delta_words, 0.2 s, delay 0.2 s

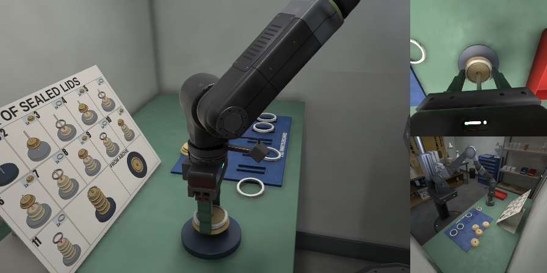R -6 407 504, -1 100 -1, -24 -1 -97, 62. Base. Camera 1226, -2 44 90, 100 4 0

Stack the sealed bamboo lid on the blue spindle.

R right 0 tipaway 0 open 14 B500500500
